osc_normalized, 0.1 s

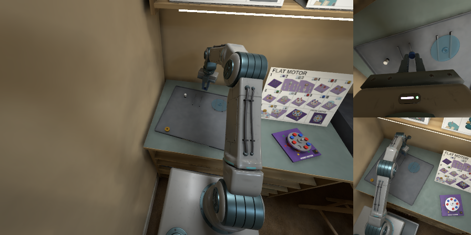R 696 100 100, 1 0 -100, -30 -95 0, 17. Base. Camera -4 163 683, 59 11 -80, 18 -98 0

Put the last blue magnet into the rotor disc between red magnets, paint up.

[-0.084, -0.138, 0.012, 0.001, -0.005, -0.161, 0.79, 0.000, 0.000, 0.000]
